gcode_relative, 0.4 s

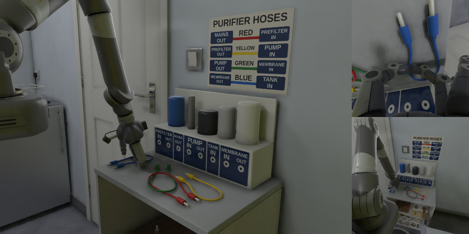R 509 154 5, 27 0 -96, 19 98 5, 0, tips 0 -14 158, 30 121 161, 0 7 160, -30 121 161. Camera 40 -728 394, 57 79 -21, 81 -59 0

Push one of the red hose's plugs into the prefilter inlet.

G91 G1 X-8.4 Y-6.4 Z-0.6 A0.0 B0.1 C-4.8 S0.0
M100 (index) 0.0 -9.2 6.4
M100 (ring) 0.0 -9.2 6.4
